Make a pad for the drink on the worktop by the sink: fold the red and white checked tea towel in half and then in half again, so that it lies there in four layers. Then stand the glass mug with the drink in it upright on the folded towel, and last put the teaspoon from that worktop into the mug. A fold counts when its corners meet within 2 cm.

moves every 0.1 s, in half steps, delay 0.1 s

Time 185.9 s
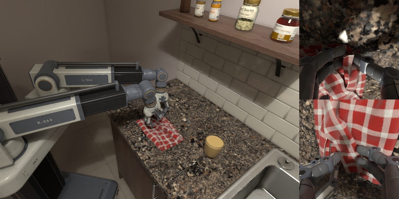C538 R510676425522595522426531440031t500475645i512523647m488523647e473618400 L517685446502597478593506536012t500514644i512486645m488484646e491623456

R499514502503492490500
R501516503
R500516500
R498516499
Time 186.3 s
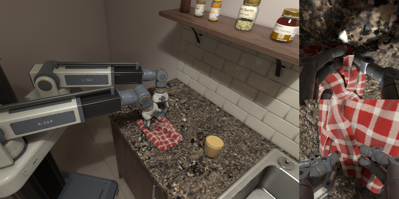C538 R510680425527593526432537437034t500474645i512525647m488525647e471621399 L517685446502597478593506536012t500514644i512486645m488484646e491623456

R498516499
R498512499
hold
hold
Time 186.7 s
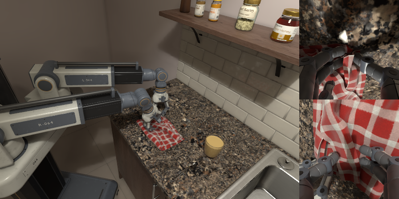C538 R510683425527593526432537437033t500474645i512525646m488525647e471624399 L517685446502597478593506536012t500514644i512486645m488484646e491623456

hold
R494500494 Lt500497500i500502500m500504499
R489502492m500501500 Lt500488495i500509497m500511496
R483502489 Lt500480490i500517494m500518492
R482500488 Lt500481490i500517494m500517493
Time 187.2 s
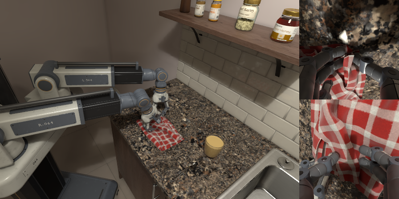C538 R508683424527593526432538437032t500474645i512523646m488523646e469624398 L517685446502597478593506536001t500508642i512489644m488490644e491623456

R480498487i500503501m500503501 Lt500491496i500509497m500509496
R480500487 Lt500497499i500503500m500505499
R482500488i500504501m500504501 Lt500500501i500500501m500503500
R482500490 Lt500502502i500498502m500501501
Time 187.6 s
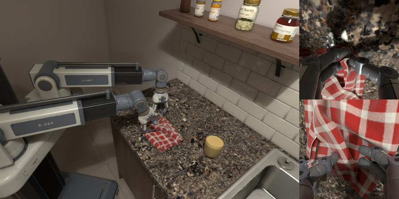C538 R504683422528593526432538437032t500474645i512523646m488523646e465624395 L517686446502597478593506536000t500505641i512494643m488492644e491623456

R488500493 Lt500503502m500500501
Ri500505501m500505501 Lt500504502i500497502m500499501
Lt500504502
Rm500505501 Li500496502
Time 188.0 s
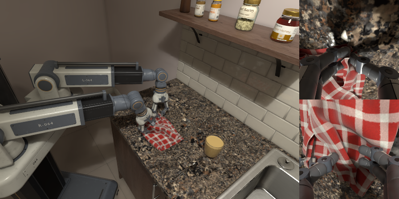C538 R503683421527593526432538437033t500474645i512524646m488524646e463624394 L517685446502597478593506536000t500508643i512493644m488491646e491623456

R498500499i500505501m500505501 Lt500503502m500499501
Rm500505501 Lt500503502
R498498499t500497500i500508501m500508501 Li500496503
R496486498t500495500i500512501m500512501
R494468494i500512501m500512501
R500454491i500506500m500505500
R509450487497500501500i500498499m500498499
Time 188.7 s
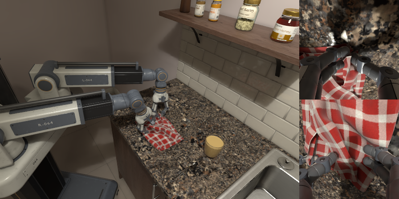C538 R502679420527593526432537437048t500470645i512534647m488535647e463619393 L517685446502597478593506536000t500509644i512493644m488490646e491623456

R537462479492500507500i500495499m500495499
R566476470489500512500m500496500
R584486464487500516500
R586488463485500515500
